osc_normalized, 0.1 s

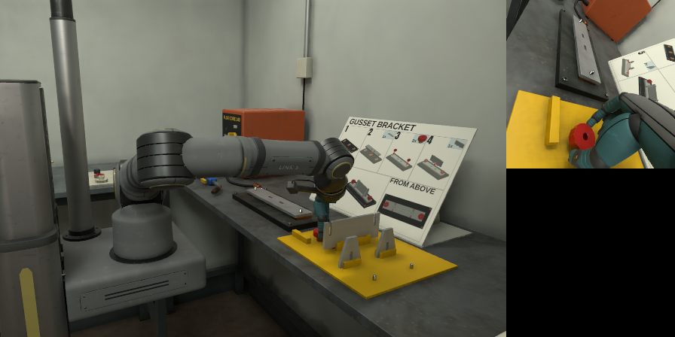R 422 -186 25, 0 0 -100, 63 78 0, 23, tips 13 15 104, 13 64 105, 5 37 62. Base. Camera -94 -807 336, 47 86 -21, 88 -47 1

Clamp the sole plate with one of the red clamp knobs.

[0.000, 0.000, 0.000, 0.000, 0.000, 0.000, 0.18, 0.000, 0.000, 0.000, 0.001, 0.007, 0.003, 0.000, 0.000, 0.000, 0.000, 0.000, 0.000]
